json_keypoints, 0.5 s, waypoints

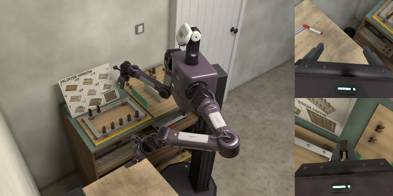R 377 -559 125, 16 -20 -97, -63 -78 5, 15. L 474 273 265, 56 -32 -77, -50 -87 0, 110. Base. Camera 599 1207 1425, -18 -76 -63, -97 25 -2
{"right": {"points": [357.9, -535.6, 240.8, 388.5, -545.7, 123.9, 366.3, -573.3, 125.8]}, "left": {"points": [406.9, 312.2, 357.3, 441.1, 217.2, 265.5, 506.1, 329.8, 265.2]}, "base": [0.0, 0.0, 0.000]}

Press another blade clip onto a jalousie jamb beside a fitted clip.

{"right": {"points": [532.2, -423.1, 233.9, 541.2, -420.2, 113.8, 522.1, -427.4, 113.9]}, "left": {"points": [407.4, 312.5, 357.0, 441.6, 217.5, 265.2, 506.6, 330.0, 264.9]}, "base": [-0.1, 0.1, 0.000]}
